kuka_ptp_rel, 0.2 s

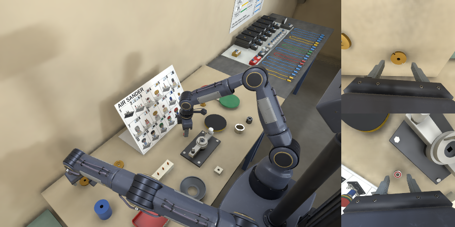R joints -6 42 7 87 -29 59 -17, 522 -135 38, 0 -1 -100, -72 70 0, 48. L joints 14 61 1 35 -15 63 -18, 718 376 42, 30 -3 -95, 9 100 0, 75. Torso joints 480. Base. Camera 89 508 969, 44 -54 -72, -77 -63 -1

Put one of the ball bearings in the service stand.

R: PTP_REL {A1 0.12, A2 0.07, A3 -0.03, A4 -0.07, A5 -0.02, A6 -0.05, A7 -0.12}
L: PTP_REL {A1 -0.13, A2 -0.06, A3 -0.04, A4 0.26, A5 -0.03, A6 -0.16, A7 0.17}
L: GRIP(77.6)
